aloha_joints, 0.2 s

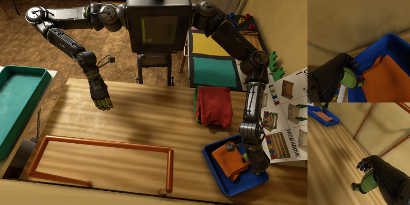R joints 53 92 -71 143 47 -44 53, 346 -256 153, 6 11 -99, 96 28 8, 50, tips 15 14 124, 21 79 125, 4 80 125, -13 80 121, -27 82 110. L joints 73 40 -90 59 44 -52 59, 664 388 54, 2 14 -99, -92 -38 -7, 19, tips 15 -23 124, 15 -70 125, 7 -44 74, -10 -40 66, -22 -40 59. Torso joints 443. Base. Camera 759 -54 812, -52 3 -86, 5 100 0
[1.275, 0.704, -1.575, 1.029, 0.769, -0.905, 1.035, 0.20, 0.015, -0.023, 0.124, 0.015, -0.070, 0.125, 0.007, -0.044, 0.074, -0.010, -0.040, 0.066, -0.022, -0.040, 0.059, 0.924, 1.614, -1.243, 2.502, 0.816, -0.764, 0.920, 0.52, 0.015, 0.014, 0.124, 0.021, 0.079, 0.125, 0.004, 0.080, 0.125, -0.013, 0.080, 0.121, -0.027, 0.082, 0.110, 0.443, 0.000, 0.000, 0.000]

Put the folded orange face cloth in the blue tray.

[1.275, 0.701, -1.574, 1.022, 0.773, -0.903, 1.030, 0.20, 0.015, -0.023, 0.124, 0.015, -0.070, 0.125, 0.007, -0.044, 0.075, -0.010, -0.040, 0.066, -0.021, -0.040, 0.059, 0.924, 1.612, -1.243, 2.500, 0.817, -0.765, 0.919, 0.52, 0.015, 0.014, 0.124, 0.021, 0.079, 0.125, 0.004, 0.080, 0.125, -0.013, 0.080, 0.121, -0.027, 0.082, 0.109, 0.443, 0.000, 0.000, 0.000]
